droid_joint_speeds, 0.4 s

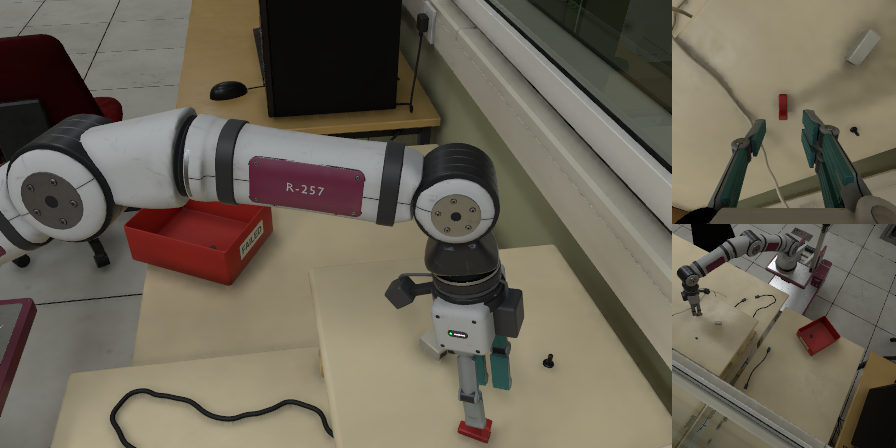R joints 12 53 -8 41 3 73 17, 1037 -207 302, 19 -13 -97, 56 83 0, 46. Torso joints 305. Camera 828 -595 839, 11 79 -60, 99 -14 -1

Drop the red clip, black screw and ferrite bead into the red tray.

[0.01, 0.03, -0.01, -0.06, -0.01, -0.02, 0.00, 0.62, 0.000]
